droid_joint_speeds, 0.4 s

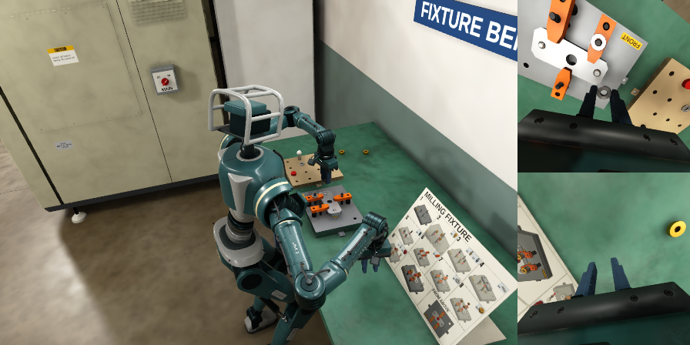R joints 123 107 -118 129 85 -99 -47, 271 -429 66, -1 0 -100, -95 32 1, 27. L joints 94 20 -84 112 96 -95 -84, 359 19 125, 1 0 -100, -7 100 0, 25. Torso joints 365. Base. Camera -285 -1101 1085, 24 78 -57, 93 -36 -11

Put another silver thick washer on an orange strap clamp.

[0.00, 0.00, 0.00, 0.00, 0.00, 0.00, 0.00, 0.76, 0.01, -0.62, 0.01, -0.04, 0.00, 0.05, 0.60, 1.00, 0.000, 0.000, 0.000, 0.000]
